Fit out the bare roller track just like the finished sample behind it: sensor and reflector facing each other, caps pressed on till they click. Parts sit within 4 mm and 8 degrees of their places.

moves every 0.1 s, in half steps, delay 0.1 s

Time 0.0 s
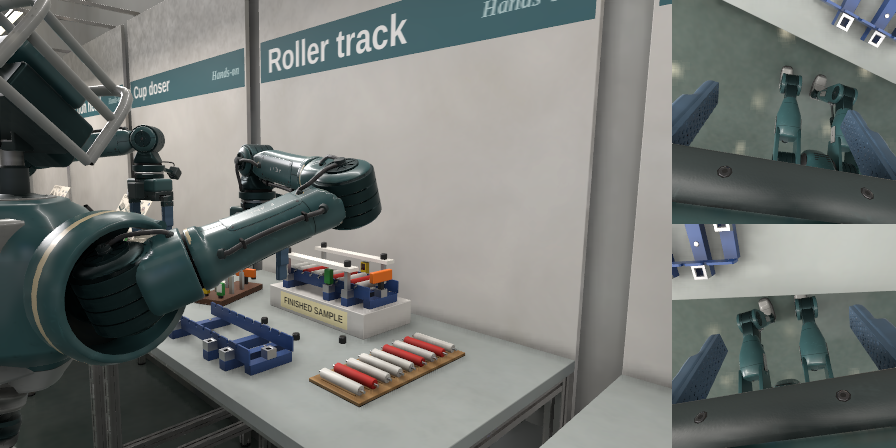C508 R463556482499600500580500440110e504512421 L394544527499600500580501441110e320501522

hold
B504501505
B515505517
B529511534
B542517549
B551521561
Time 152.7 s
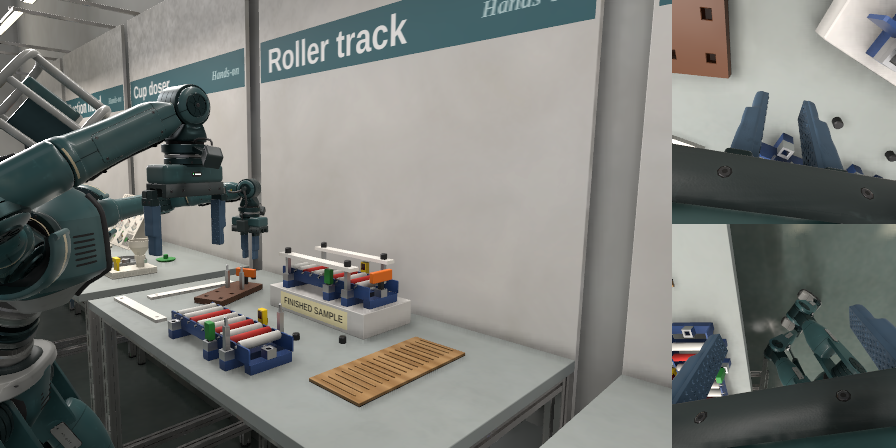C508 R442536439499600500444500417110e397514391 L433577630501600499586499450028e358533640

L458510606502490501500
L458512604500490500500
L460524598500490500500
L464534587502492501500
L479540554
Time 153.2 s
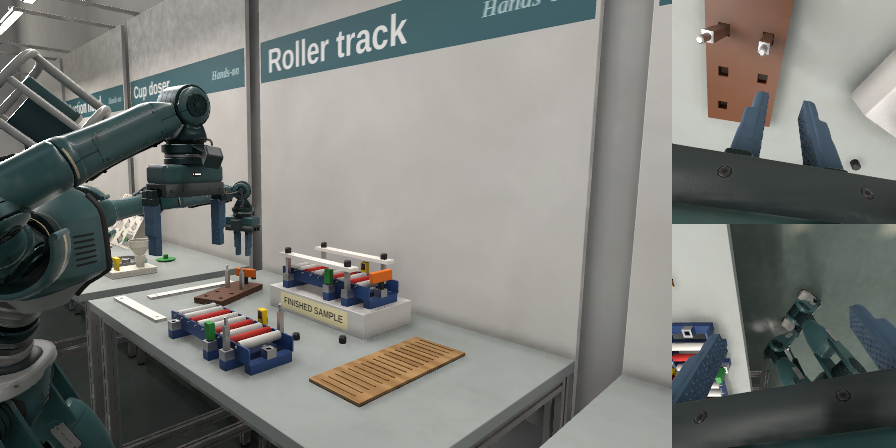C508 R442536439499600500444500417110e397514391 L422582660501600499591499458028e348536643

L493538521
L499524504
L500508500
hold
hold
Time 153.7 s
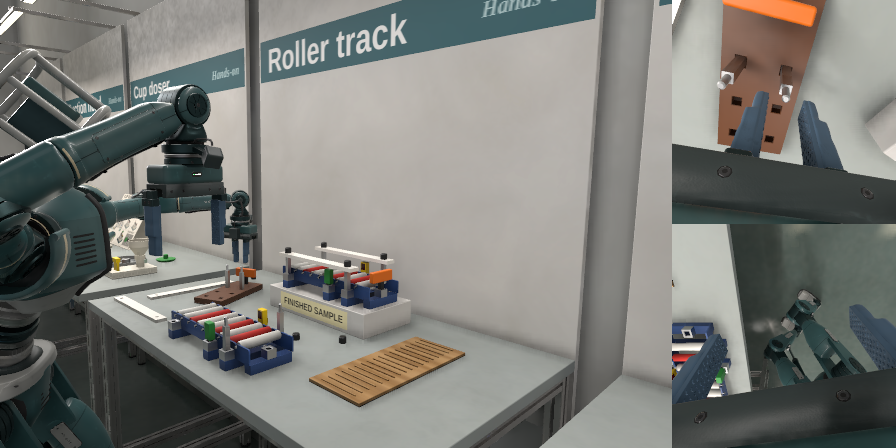C508 R442536439499600500444500417110e397514391 L420588664501600500591500459028e347537643

hold
L503514499
L504534499500498500500
L503556499
L500568500e502512501
L500562500e504510499
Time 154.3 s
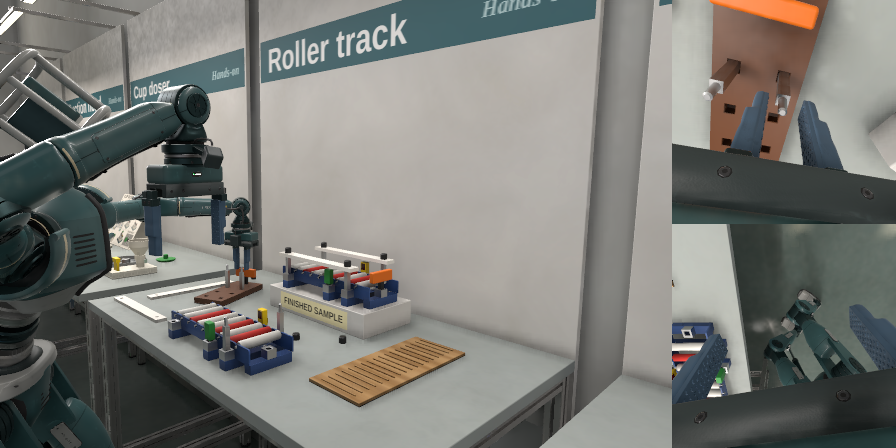C508 R442536439499600500444500417110e397514391 L420598664500600500592500460028e348539643

L500544500e502504501
L500524500
hold
L500500500
L500500500500500500472
hold
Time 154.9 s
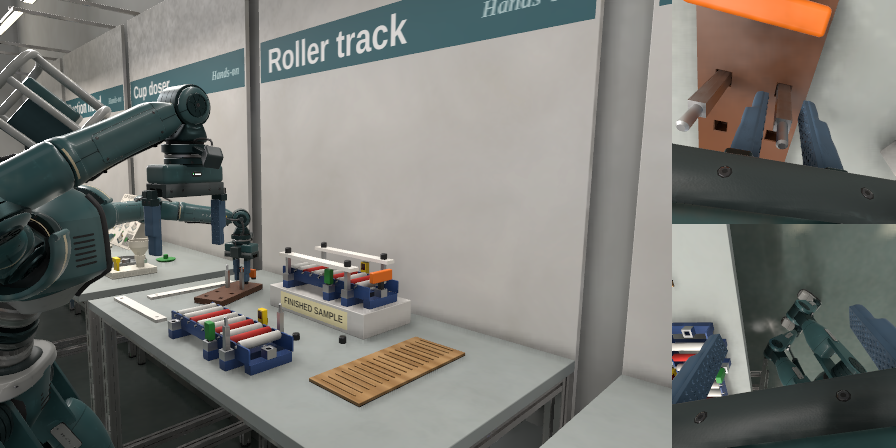C508 R442536439499600500444500417110e397515391 L421604664501600500592499460028e348540643

hold
hold
hold
hold
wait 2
L500484500
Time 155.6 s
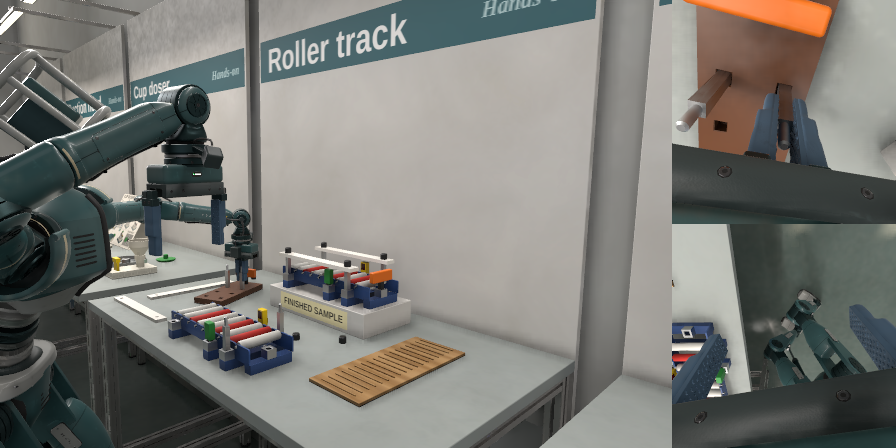C508 R442536439499600500444500417110e397515391 L421604664501600500592500460011e348540643

L500462500
L499430497
L498410489498502499500
L490416458500506500500
L480438425499508502500
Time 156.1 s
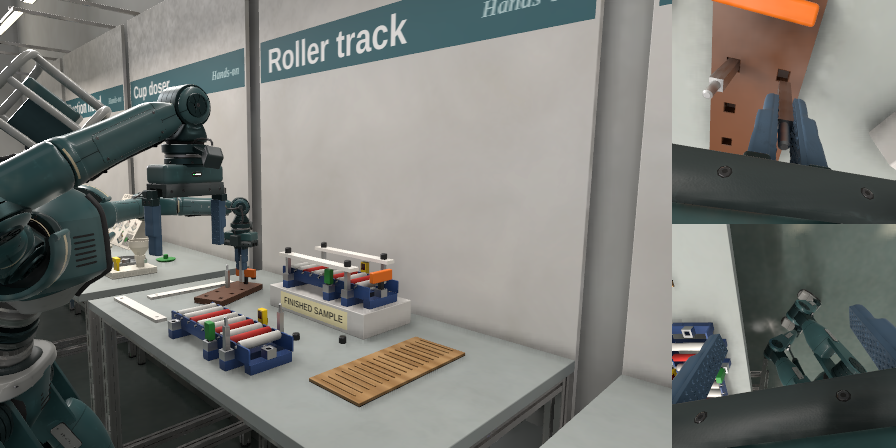C508 R442536439499600500444500417110e397515391 L420591663501600500591499459011e347537643

L476462402499510502500
L473478391497512501500
L472486388499514502500
L473488386500514500500
L474488384498512499500
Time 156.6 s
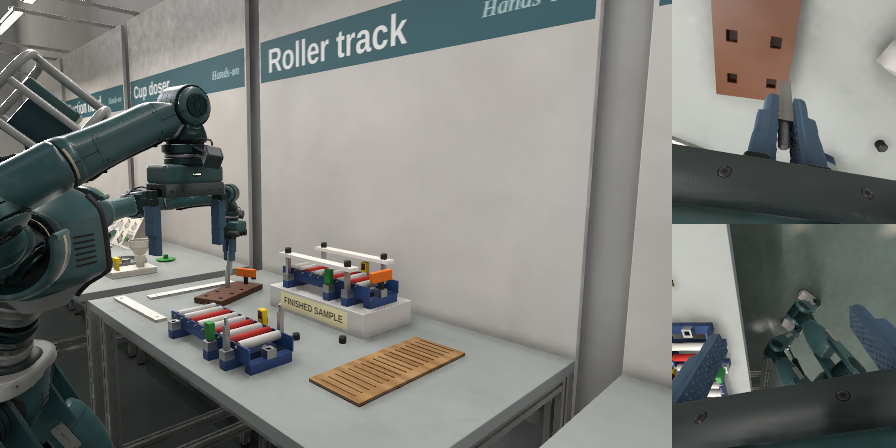C508 R442536439499600500444500417110e397515391 L413581637500600501586500450011e338536644

L473488386497512501500
L473488386497512501500
L473490386497514501500e518488498
L471488385497514501500
L474488384499514502500
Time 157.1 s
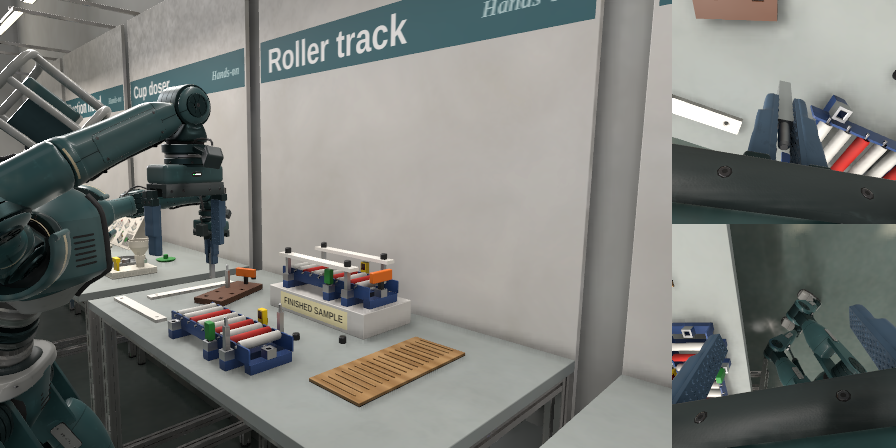C508 R442536439499600500444500417110e397514391 L405577608501600500580500440011e340534644

L474488384499512502500
L474488384497512501500
L474486384497514501500e574474482
L474490384497514501500e586470474
L475504387498512499500e594476464
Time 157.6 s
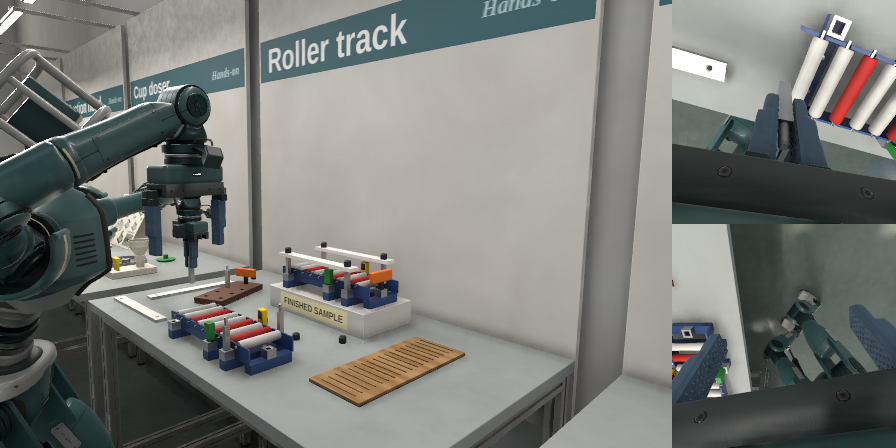C508 R442536439499600500444500417110e397515391 L398574582500600501573500432011e354530641

L477526398498510499500e591488460
L484562433497508501500e563512472
L492588469
L496582492
L498554499
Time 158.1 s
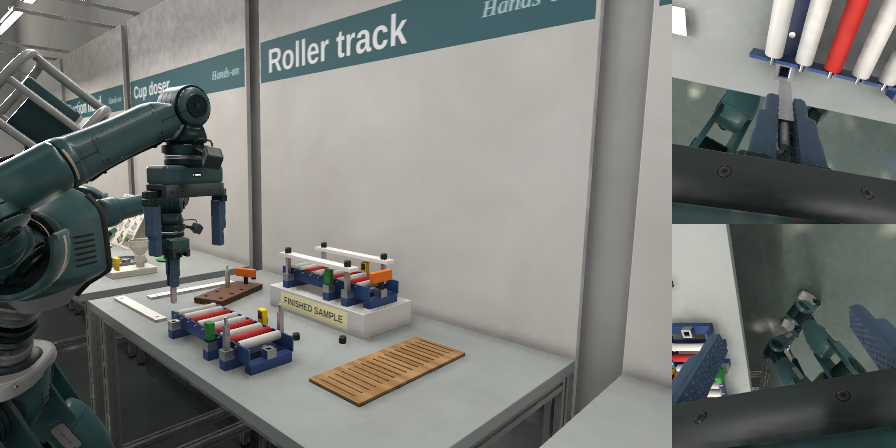C508 R442536439499600500444500417110e397515391 L394585561500600500568500427011e372530634

L500526500
hold
L500502500
hold
hold
L502504501503500499500
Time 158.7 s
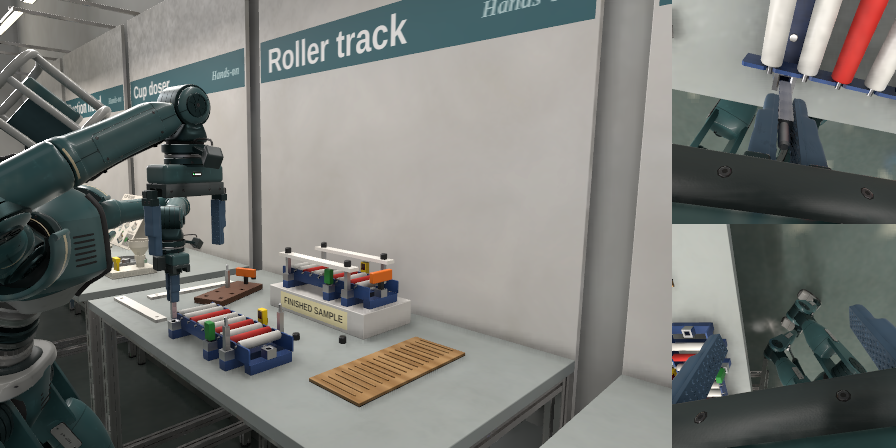C508 R442536439499600500444500417110e397515391 L393592561500600499568500427011e372535634

L502508501
L500510500
L500510500
L500510500
L500512500
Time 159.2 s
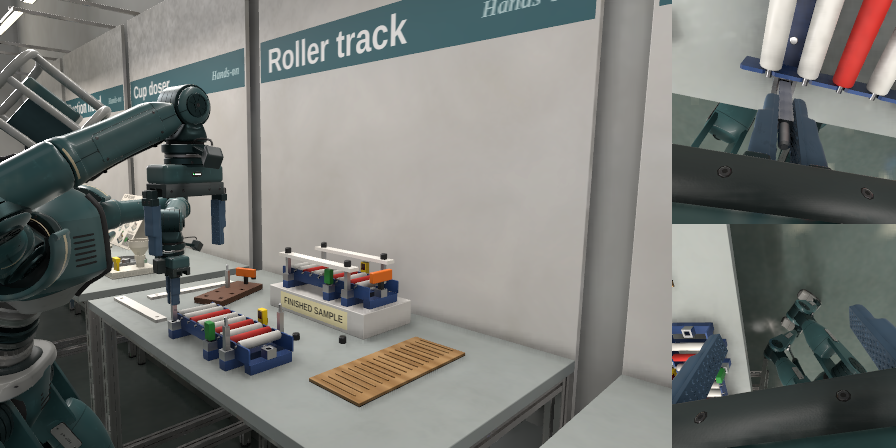C508 R442536439499600500444500417110e397515391 L393595561500600501568500427011e373536634

L500512500
L500512500
L500510500
L500510500
L500510500
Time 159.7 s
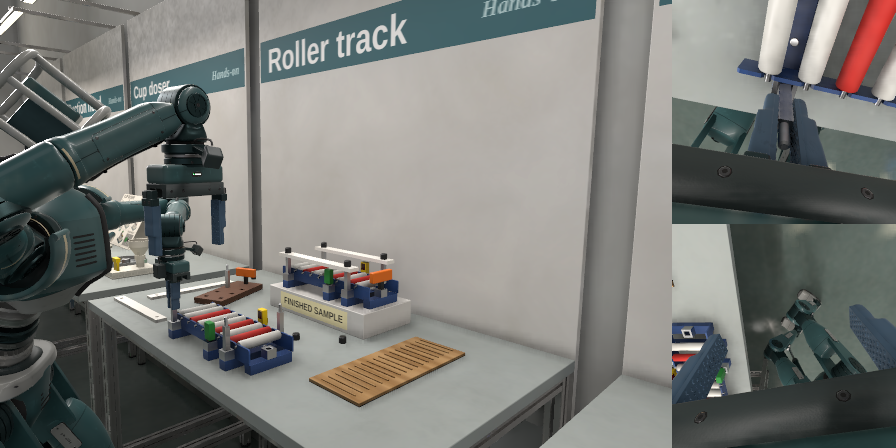C508 R442536439499600500444500417110e397515391 L394598561500600500568500427011e373537634

L500512500
L500510500
L500510500
hold
hold
L500500500
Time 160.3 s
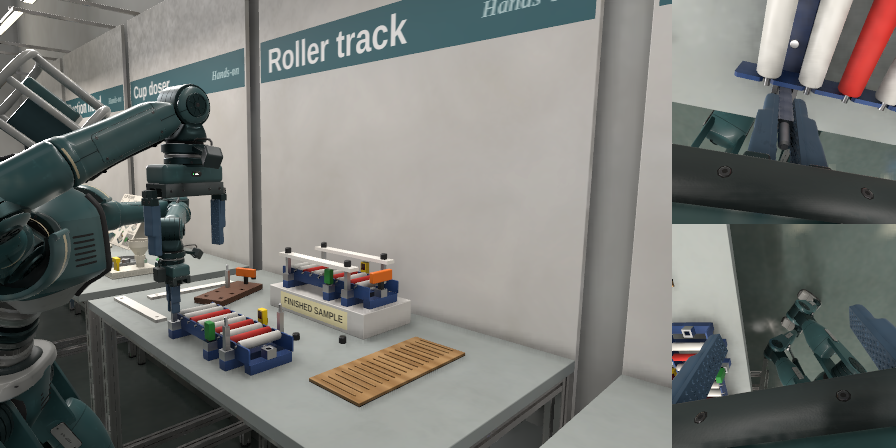C508 R442536439499600500444500417110e397515391 L394600561500600501568500427011e373538634

hold
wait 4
L500500500500500500510
L500500500500500500509
hold
hold
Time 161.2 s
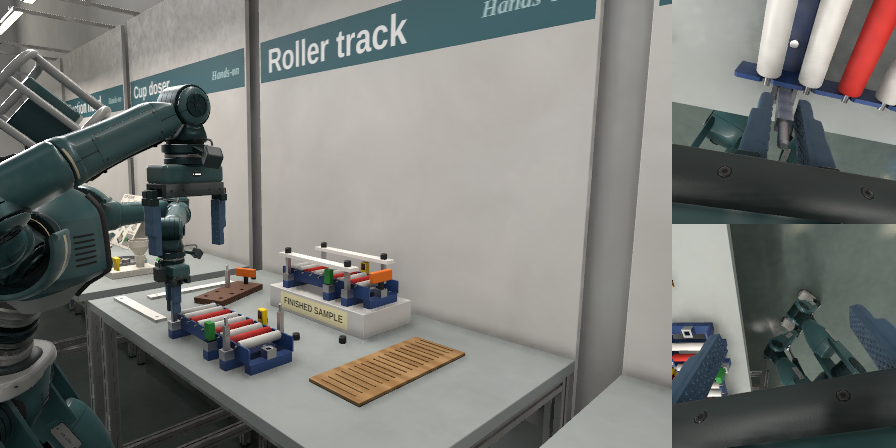C508 R442536439499600500444500417110e397515391 L394600561500600500568500427020e373539634

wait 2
L500484500
L500464500
L502434501
L502414505
L505408523500496500500
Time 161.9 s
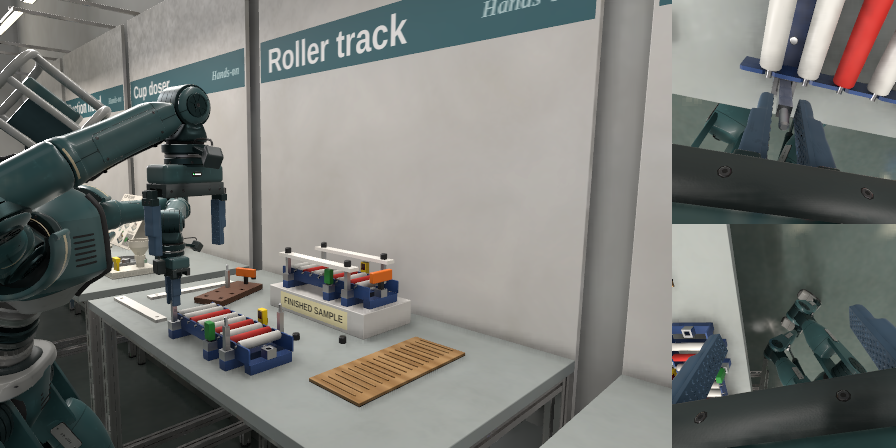C508 R442536439499600500444500417110e397515391 L394592561500600501568500426020e373535634

L505418546498494499508
L506450577498492499500
L508482601499490502500
L511502612501488503500
L511508612502488501500
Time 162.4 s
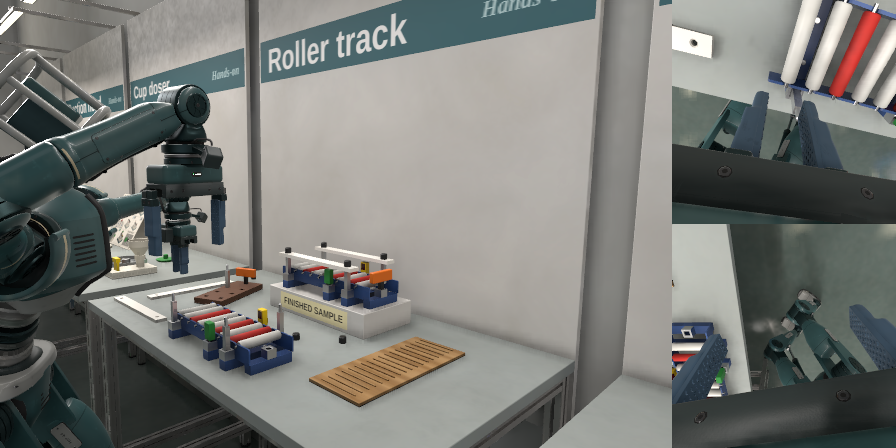C508 R442536439499600500444500417110e397515391 L395576576501600500572499430028e356531640

L511510610502488501500
L511512610500488500500
L511512612500488500500
L511510612502488501500
L511510610502488501500
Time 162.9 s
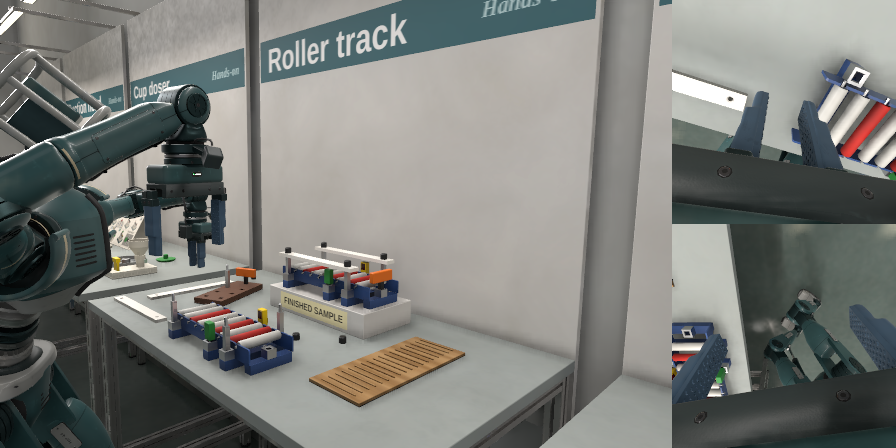C508 R442536439499600500444500417110e397515391 L399578605501600499579499439028e335536644

L511510610503488499500
L511510610503488499500
L511510610500488500500
L511512610500488500500
L509512610503488499500
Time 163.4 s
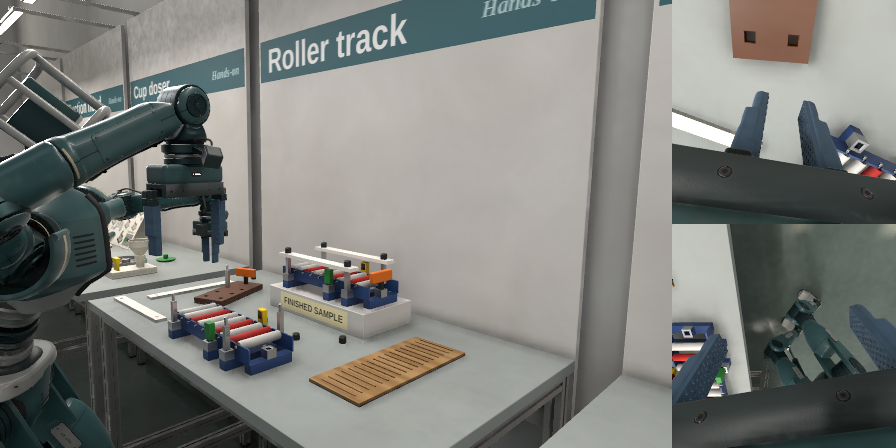C508 R442536439499600500444500417110e397515391 L403581636500600499586499448028e328538644

L509510610503488499500
Re500500500 L512510608502488501500e523494502
L513512607502488501500e532492501
L512514598503490499500
L507522564
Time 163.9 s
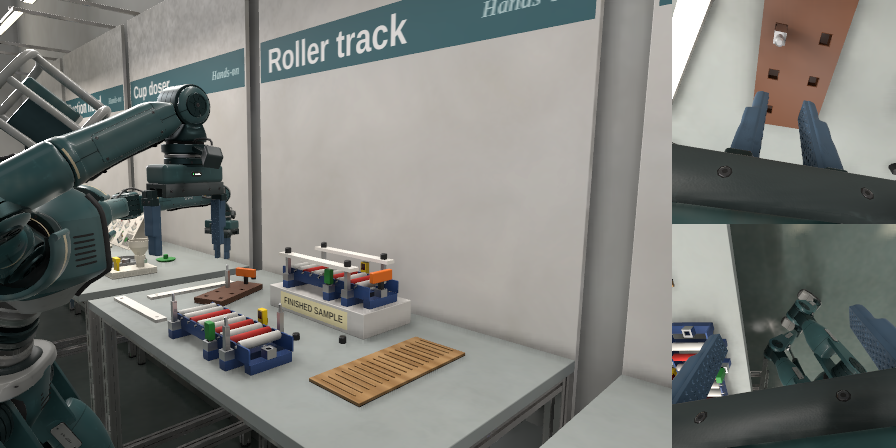C508 R442536439499600500444500417110e397515391 L405583662500600499590499457028e332537644

L504526529503498499500
L504518508
hold
hold
hold
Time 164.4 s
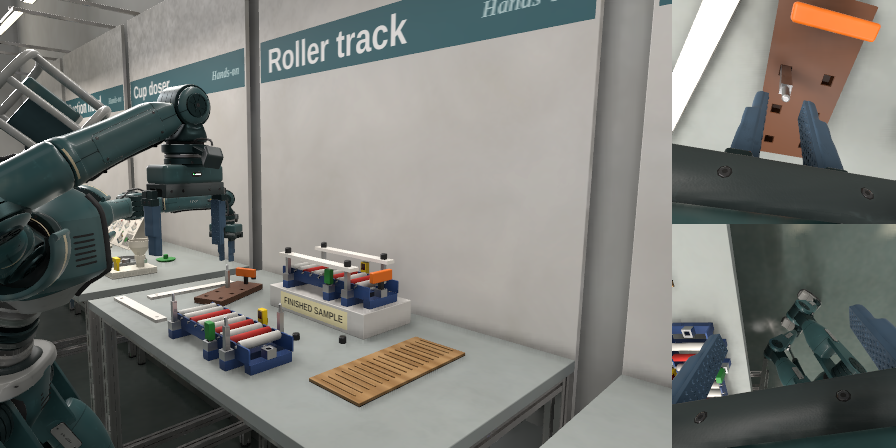C508 R442536439499600500444500417110e397515391 L406588671501600500591499459028e335537644

L503516499500498500500
L504534499
L503556499
L500568500
L500562500
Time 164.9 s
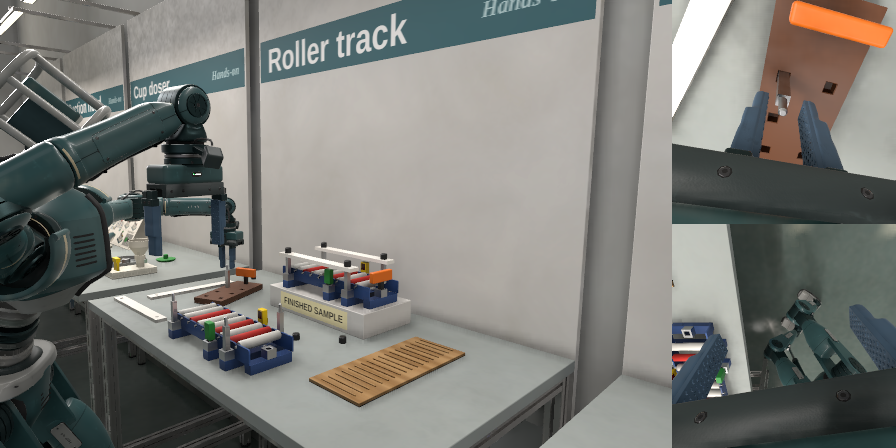C508 R442536439499600500444500417110e397515391 L407598670501600500592499460028e335539644

L502544501
L500522500
hold
hold
L500500500500500500472
hold
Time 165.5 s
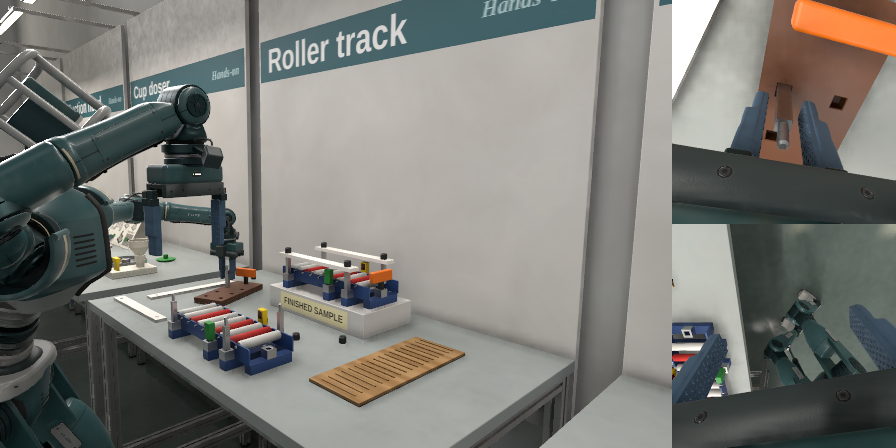C508 R442536439499600500444500417110e397515391 L407604670501600500592499460028e336540644

hold
hold
hold
hold
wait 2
L500482500
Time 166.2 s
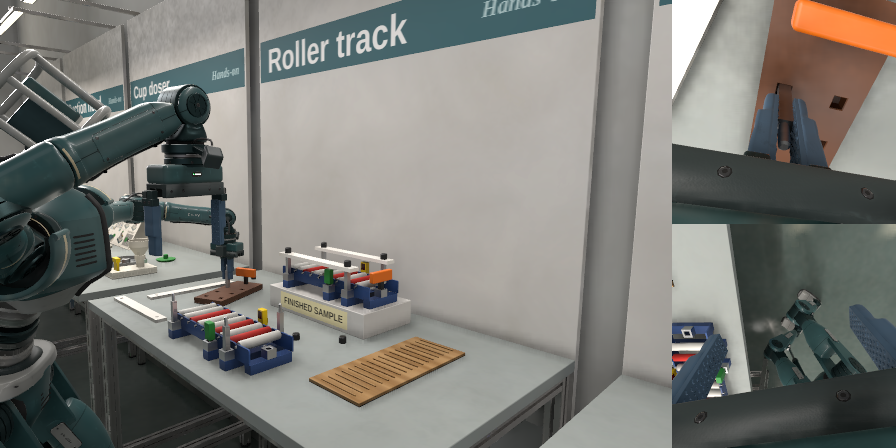C508 R442536439499600500444500417110e397515391 L407604670501600500592499460011e336540644

L501462498
L504436484500502500500
L506422466500506500500
L512436432500510500500
L518462402499514502500
